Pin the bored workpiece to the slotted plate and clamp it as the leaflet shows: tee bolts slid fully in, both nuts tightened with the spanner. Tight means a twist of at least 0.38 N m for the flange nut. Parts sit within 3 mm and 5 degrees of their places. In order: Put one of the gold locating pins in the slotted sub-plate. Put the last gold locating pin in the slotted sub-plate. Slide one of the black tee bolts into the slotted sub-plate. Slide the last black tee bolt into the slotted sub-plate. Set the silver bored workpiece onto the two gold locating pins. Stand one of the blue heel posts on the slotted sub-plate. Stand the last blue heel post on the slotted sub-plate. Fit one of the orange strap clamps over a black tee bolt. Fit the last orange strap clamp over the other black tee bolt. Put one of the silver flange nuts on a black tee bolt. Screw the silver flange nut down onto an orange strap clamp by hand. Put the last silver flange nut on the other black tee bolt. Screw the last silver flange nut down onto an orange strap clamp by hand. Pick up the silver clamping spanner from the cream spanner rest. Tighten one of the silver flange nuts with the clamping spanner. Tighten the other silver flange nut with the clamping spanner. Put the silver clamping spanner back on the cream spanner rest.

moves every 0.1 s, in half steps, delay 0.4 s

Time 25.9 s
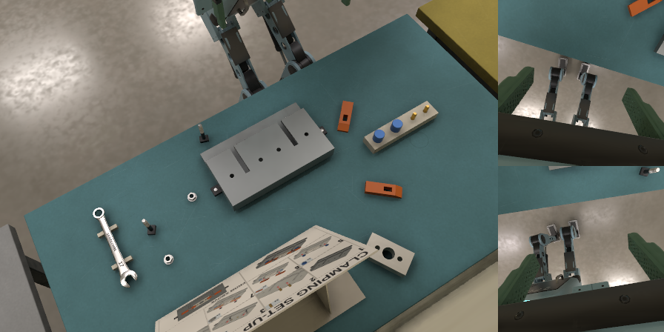C564 R490677430500600500418500443110e415635447 L558688451501600500418501443110e606651509

hold
B500499500
B501496499
B502492499
B503488498
B504484498
B504480497
B505476497
B506473496
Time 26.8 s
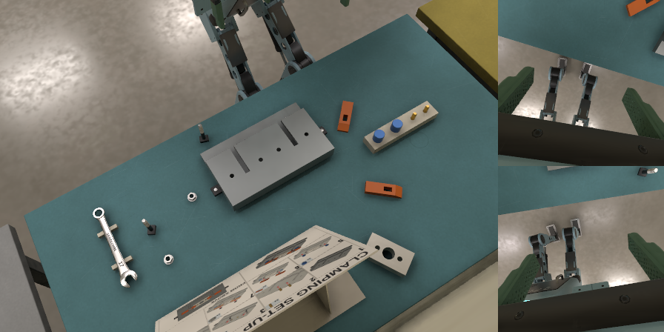C564 R489677429500600500417500444110e414635446 L557688450500600500417500444110e605651508

B506471496
B507469495
B508467495
B508464495
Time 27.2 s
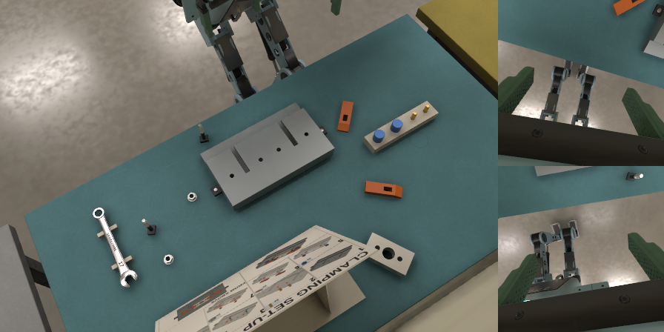C564 R482677423500600500417500444110e408635440 L551688443500600500417500444110e599651501

B508463495
B508462495
B508462494
B508462494
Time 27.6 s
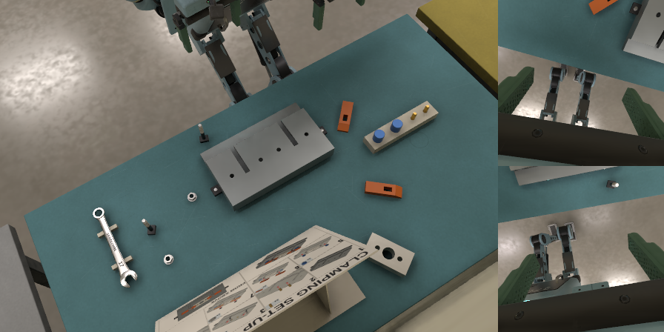C564 R471677413500600500416500445110e397635432 L540687432501600500416501445110e589651489

B508462494
B509462495
B508464495
B508466495
